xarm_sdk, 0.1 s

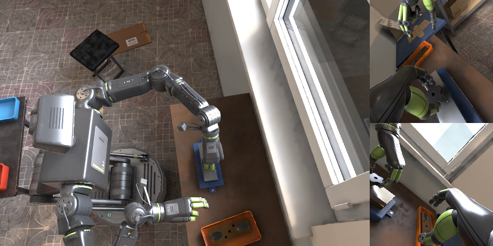R 469 -228 152, 49 0 -87, 87 15 48, 72, tips 15 3 125, 23 91 126, 6 90 126, -10 40 66, -21 39 60. L 531 -39 90, 1 1 -100, -5 100 1, 35, tips 15 -21 124, 24 -74 125, 5 -68 125, -10 -43 56, -22 -42 51. Base. Camera 504 -333 1158, -6 40 -92, 100 -2 -7
right.set_servo_cartesian([468.8, -228.0, 152.0, 151.3, 4.1, 97.4])
right.set_gripper_position(638)
right.move_thumb(15.0, 3.4, 124.7)
right.move_index(23.5, 90.5, 125.6)
right.move_middle(6.5, 90.5, 125.7)
right.move_ring(-9.6, 40.1, 65.7)
right.move_little(-21.5, 38.7, 59.6)
left.set_servo_cartesian([530.7, -39.5, 90.4, 179.2, 0.9, -176.9])
left.set_gripper_position(310)
left.move_thumb(14.7, -21.1, 124.3)
left.move_index(23.7, -74.1, 125.4)
left.move_middle(5.4, -68.1, 125.4)
left.move_ring(-10.0, -43.3, 55.7)
left.move_little(-21.9, -42.1, 50.6)
base.move(0.0, 0.0, 0.0)

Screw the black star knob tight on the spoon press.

right.set_servo_cartesian([468.2, -228.0, 152.1, 151.2, 4.1, 97.4])
right.set_gripper_position(637)
right.move_thumb(14.8, 3.0, 124.8)
right.move_index(23.5, 90.4, 125.6)
right.move_middle(6.5, 90.3, 125.7)
right.move_ring(-9.7, 40.1, 65.6)
right.move_little(-21.3, 38.7, 59.5)
left.set_servo_cartesian([529.3, -46.8, 90.5, 179.2, 0.9, -176.4])
left.set_gripper_position(309)
left.move_thumb(14.7, -20.1, 124.3)
left.move_index(23.7, -76.1, 125.4)
left.move_middle(5.4, -70.1, 125.4)
left.move_ring(-10.1, -43.6, 55.5)
left.move_little(-21.5, -42.1, 50.6)
base.move(-0.1, 0.0, 0.0)
